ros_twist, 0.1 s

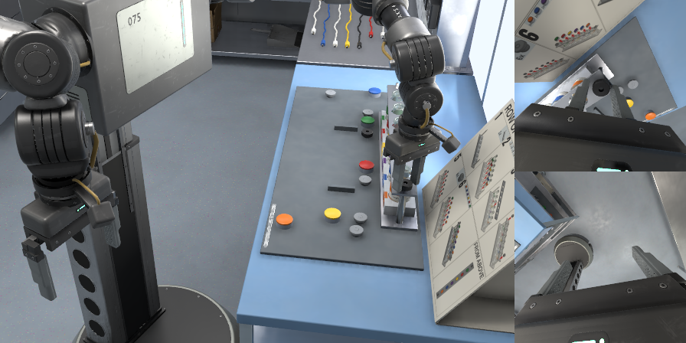R 394 -487 319, 0 0 -100, 0 -100 0, 110. L 619 192 126, 0 0 -100, -46 -89 0, 39. Base. Camera 935 -886 915, -44 69 -58, 84 54 0

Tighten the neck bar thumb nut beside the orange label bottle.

right_twist: {linear: {x: 0.000, y: 0.000, z: 0.000}, angular: {x: 0.00, y: 0.00, z: 0.00}}
right_gripper: {position: 0.110}
left_twist: {linear: {x: 0.000, y: 0.000, z: 0.000}, angular: {x: 0.00, y: 0.00, z: 2.10}}
left_gripper: {position: 0.039}
cmd_vel: {linear: {x: 0.000, y: 0.000}, angular: {z: 0.00}}
